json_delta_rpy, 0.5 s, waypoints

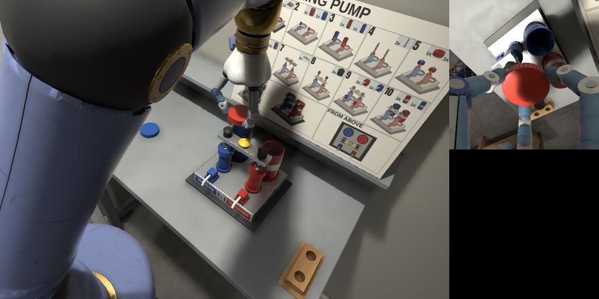R 517 -41 232, 0 0 -100, 33 -94 0, 52, tips 0 -32 146, 31 18 146, -29 18 146. Base. Camera 105 -231 589, 61 32 -73, 54 -84 8

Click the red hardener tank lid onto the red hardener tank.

{"arm": {"position": {"x": 33.2, "y": -78.6, "z": -24.8}, "rotation": {"roll": 0.2, "pitch": -0.1, "yaw": 0.3}, "grip": 0.27, "thumb": {"thumb_x": 0.0, "thumb_y": 14.2, "thumb_z": -5.0}, "index": {"index_x": -20.0, "index_y": -11.0, "index_z": -7.0}, "middle": {"middle_x": 18.2, "middle_y": -9.5, "middle_z": -6.8}}, "base": {"forward": 0.3, "left": -0.3, "turn_left": 0.0}}
